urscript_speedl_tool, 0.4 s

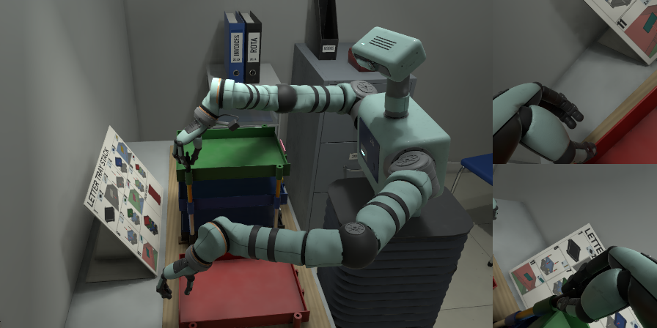R -139 588 948, -5 100 1, -89 -4 -46, 5, tips 13 29 104, 18 46 105, 3 47 105. L -144 796 695, 0 100 0, 99 0 13, 29, tips 12 -18 104, 18 -60 105, 4 -60 105. Base. Camera 888, 1 53 85, 100 -3 0

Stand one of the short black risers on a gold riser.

speedl(in_tool([0.000, -0.001, -0.001, 0.00, 0.00, 0.00]), a=5) # right
rq_move(228) # right
set_thumb([-0.002, -0.027, 0.007]) # right
set_index([0.003, 0.021, 0.006]) # right
set_middle([-0.001, 0.015, 0.005]) # right
speedl(in_tool([0.000, 0.001, -0.001, 0.00, 0.00, 0.00]), a=5) # left
rq_move(165) # left
set_thumb([0.000, 0.000, 0.000]) # left
set_index([0.000, 0.000, 0.000]) # left
set_middle([0.000, 0.000, 0.000]) # left
set_base([0.000, 0.000, 0.000])
